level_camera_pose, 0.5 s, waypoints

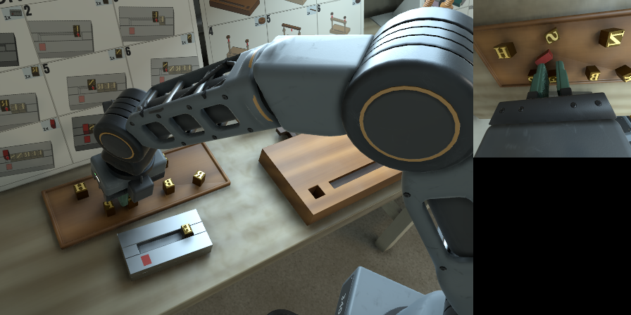R -93 575 387, -10 98 14, 82 0 58, 16. Camera 1389, 12 76 63, 99 -15 0
R477644347490598514582500558016

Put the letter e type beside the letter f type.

R477634346489598514578500562011
